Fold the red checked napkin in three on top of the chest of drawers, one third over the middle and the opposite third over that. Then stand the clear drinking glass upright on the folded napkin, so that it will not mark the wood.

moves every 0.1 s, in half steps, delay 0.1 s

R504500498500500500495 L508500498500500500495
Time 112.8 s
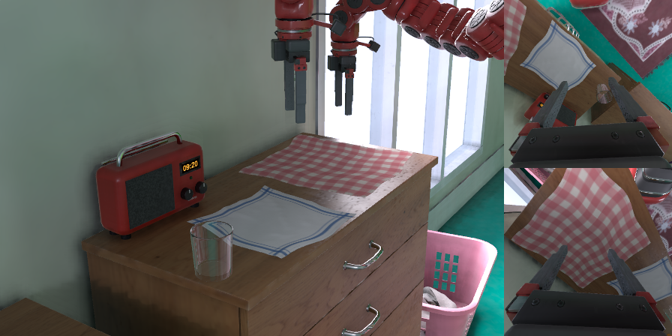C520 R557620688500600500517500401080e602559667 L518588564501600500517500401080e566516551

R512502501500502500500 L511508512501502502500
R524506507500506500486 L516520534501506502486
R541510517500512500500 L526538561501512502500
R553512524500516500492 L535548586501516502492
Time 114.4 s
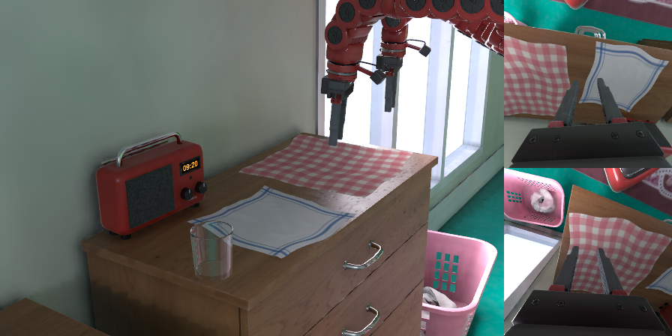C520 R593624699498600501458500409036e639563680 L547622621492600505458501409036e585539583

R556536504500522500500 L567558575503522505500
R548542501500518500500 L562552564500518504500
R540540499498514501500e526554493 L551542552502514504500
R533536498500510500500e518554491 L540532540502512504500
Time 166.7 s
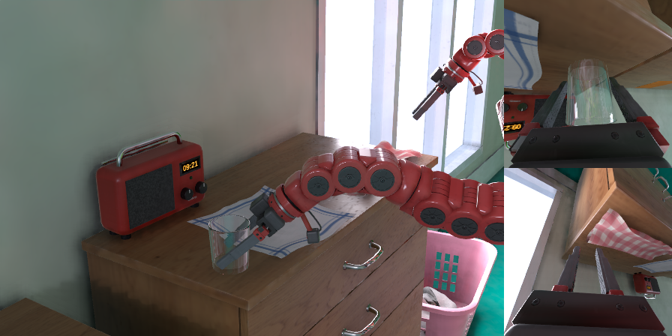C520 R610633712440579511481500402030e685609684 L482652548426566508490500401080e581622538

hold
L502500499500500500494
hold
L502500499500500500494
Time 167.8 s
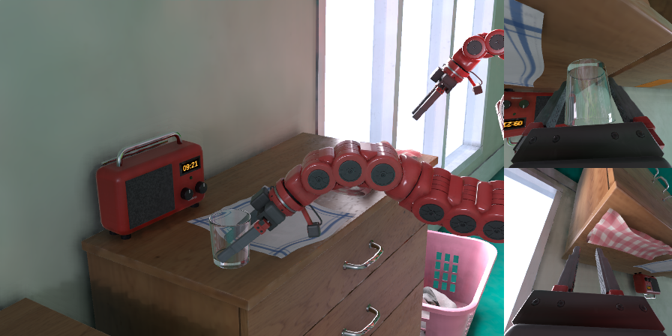C520 R610633712440579511481500402030e685609684 L483647550426566508490500401074e581619541

L535436545
L538446550
L534464543
L521480527
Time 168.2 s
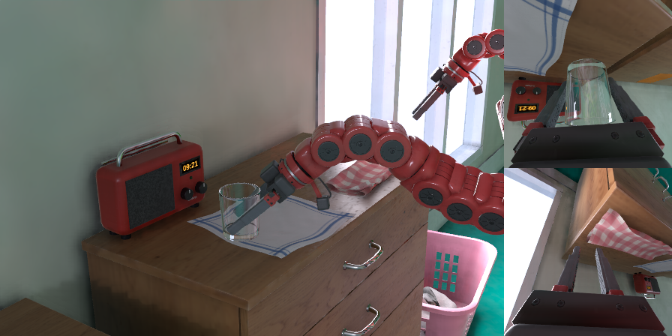C520 R610633712440579511481500402030e685609684 L489637558426566508490500401074e584615549

L511492512
hold
hold
L519496522501506502500
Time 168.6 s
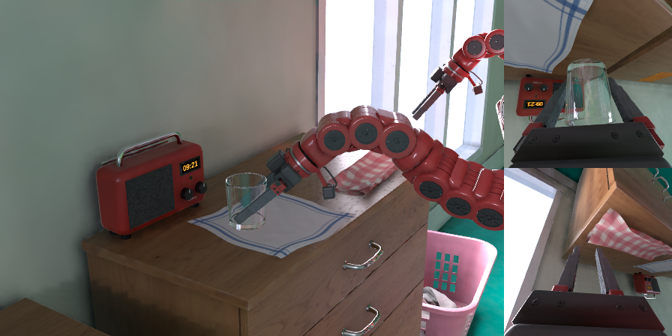C520 R610633712440579511481500402030e685609684 L490635560426567507490500401074e585615551

L537494548501512502500
L559492580500518500500
L570492596500522500500
L576494609500524500500
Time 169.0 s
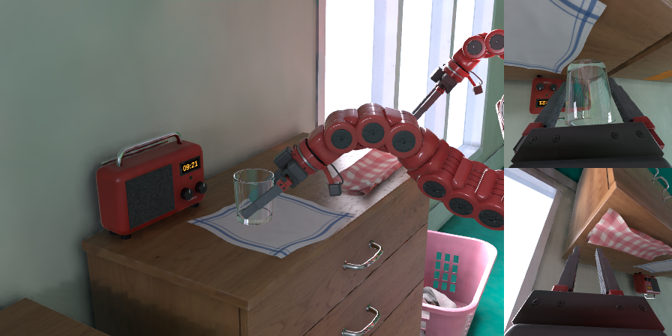C520 R610633712440579511481499402030e685609684 L499634572426566515480500402074e591616559

L579494610500526500500
L580492611500526500500
L582496610499526498500
Re498496505 L580496611500526500500e544506565
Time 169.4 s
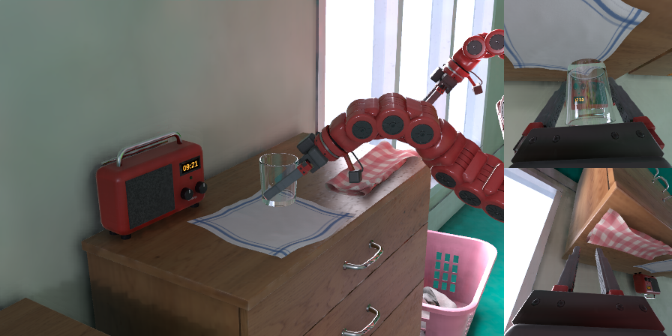C520 R610633712440579511481500402030e685609684 L511633589429566525467500406074e602616572

L579496610500526500500
L580496611500528500500
L582496610500528500500
L583498612500526500500
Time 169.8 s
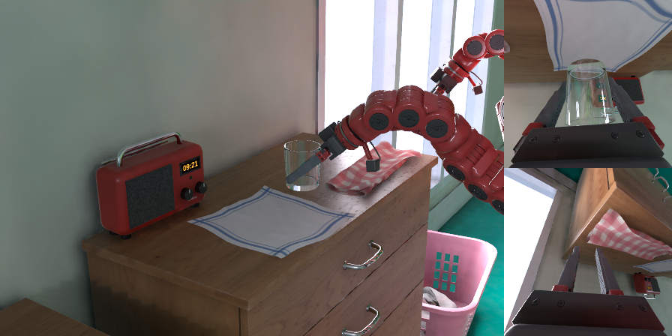C520 R610633712440579511481499402030e685609684 L526633611435566538450500413074e611617582

L583498612500526500500e544498549
L582498610500524500500e542502548
L581498609500524500500e543500543
L580500607501522502500e547494541
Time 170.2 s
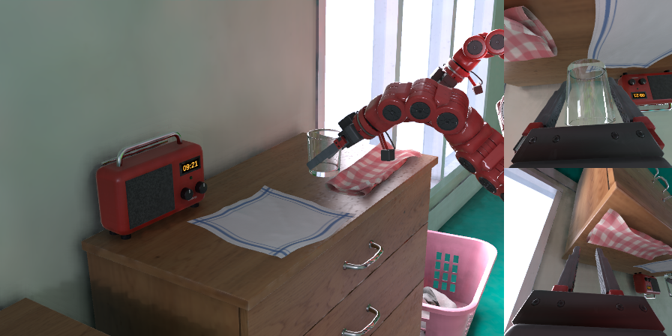C520 R610633712440579511481500402030e685609684 L539632629441566546439500421074e619617590

L582500606501522502500
L583502608500524500500
Re498496505 L583502608500524500500e529496532
L583504608502524499500
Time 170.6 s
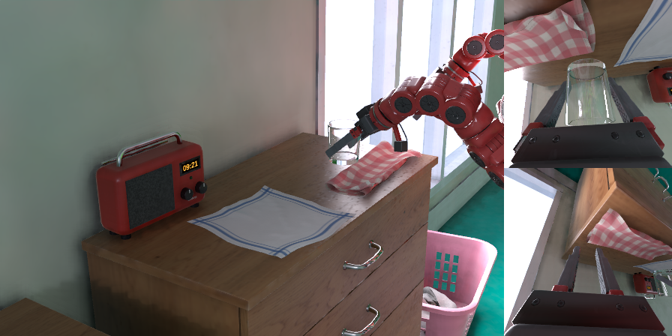C520 R610633712440579511481500402030e685609684 L553633648448566553429500430074e627616597

L581502604503522501500
L576504595502520499500
L567504582500518500500
L552502563502516499500
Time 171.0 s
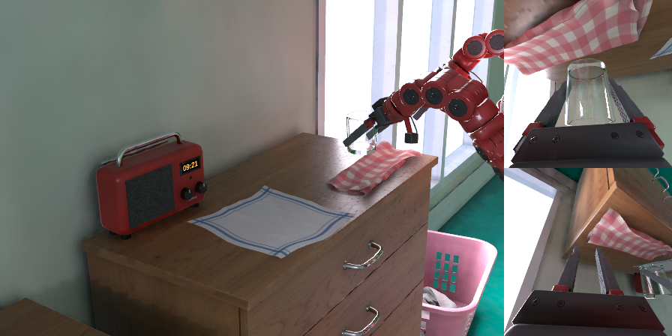C520 R610633712440579511481500402030e685609684 L567634669456566560419500441074e631616601

L541504546502512499500
L525502525
hold
L504498500501502502500
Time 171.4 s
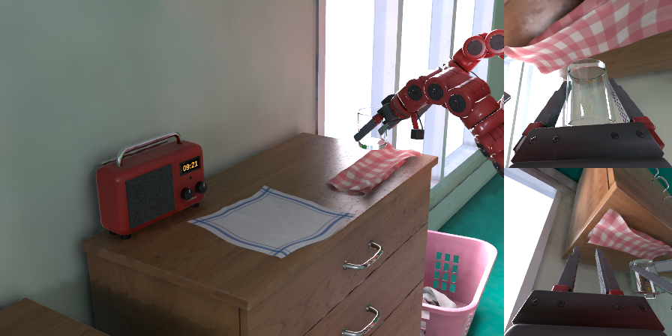C520 R610633712440579511481500402030e685609684 L573634675459566563416501445074e631615603

hold
hold
hold
L506516503
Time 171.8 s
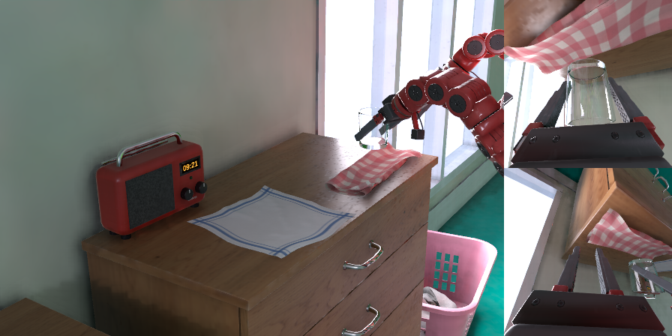C520 R610633712440579511481499402030e685609684 L573634675459566563416500446074e631615602

L509536509
L512560510
L510570506
L507566501
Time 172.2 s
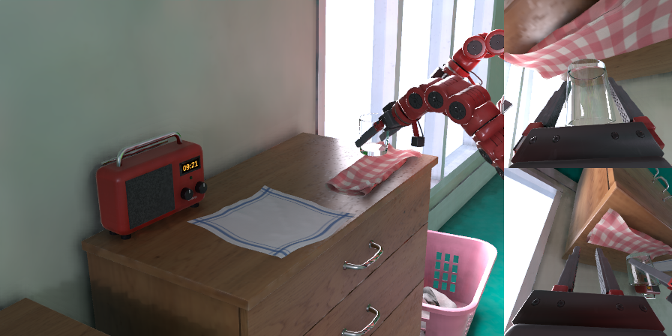C520 R610633712440579511481499402030e685609684 L574643677459566563416500446074e633621602

L504550500
L504532498
L504522498
L504512498
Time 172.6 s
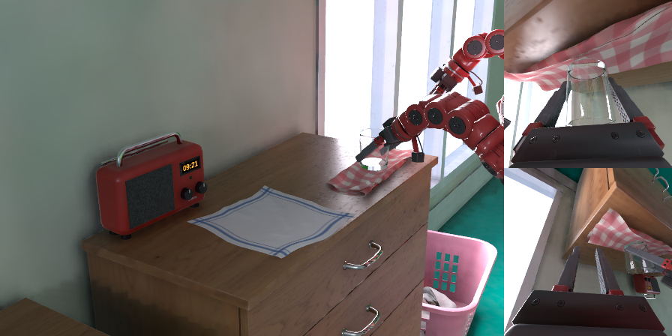C520 R610633712440579511481499402030e685609684 L574650677459566563416500446074e634625601

hold
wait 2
L501500497500500500510
hold
hold
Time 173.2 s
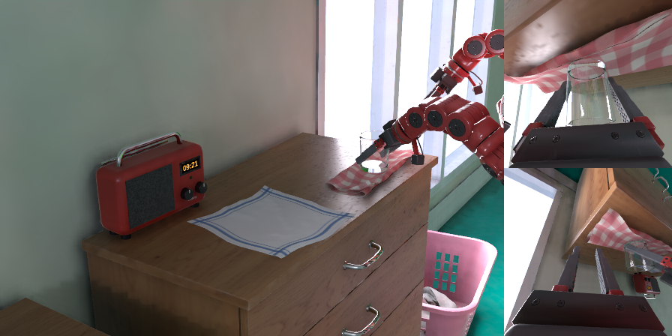C520 R610633712440579511481500402030e685609684 L574651677459566563416500446074e634626601

L504500498
hold
Le496508509
Re498496505 Le492516511
